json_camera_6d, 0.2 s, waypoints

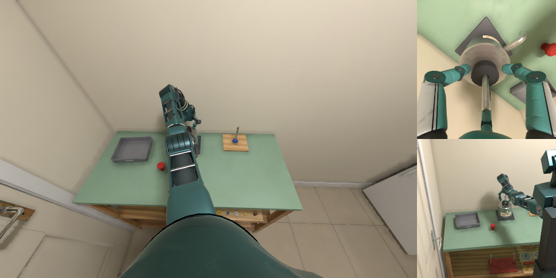R -128 -61 795, -12 61 78, -95 17 -28, 68, tips 0 -42 153, 36 21 153, -36 21 153. Base. Camera 714, 0 -66 -75
{"arm": {"position": [-0.128, -0.061, 0.795], "rotation": [0.303, 0.773, -0.557, -0.946, 0.172, -0.276], "gripper": 0.068, "thumb": [0.000, -0.042, 0.153], "index": [0.036, 0.021, 0.153], "middle": [-0.036, 0.021, 0.153]}, "base": [0.000, 0.000, 0.000]}

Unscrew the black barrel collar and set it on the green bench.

{"arm": {"position": [-0.128, -0.053, 0.805], "rotation": [0.173, 0.803, -0.570, -0.977, 0.068, -0.201], "gripper": 0.062, "thumb": [0.000, -0.038, 0.153], "index": [0.033, 0.019, 0.153], "middle": [-0.033, 0.019, 0.153]}, "base": [0.000, 0.000, 0.000]}
